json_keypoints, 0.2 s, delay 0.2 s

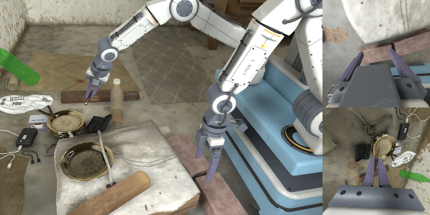R 880 -304 227, 30 -25 -92, 90 -26 36, 9. L 552 136 238, 0 0 -100, 0 -100 0, 80. Camera 856 628 825, -24 -78 -57, -97 23 9
{"right": {"points": [844.4, -274.2, 337.8, 867.0, -300.5, 221.9, 893.4, -308.0, 232.5]}, "left": {"points": [552.0, 135.7, 358.3, 551.8, 85.8, 238.3, 551.9, 185.8, 238.3]}}

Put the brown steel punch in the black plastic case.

{"right": {"points": [836.6, -334.9, 234.2, 865.4, -367.1, 121.8, 882.8, -373.1, 129.8]}, "left": {"points": [551.9, 135.7, 358.4, 551.8, 85.8, 238.3, 551.8, 185.8, 238.4]}}
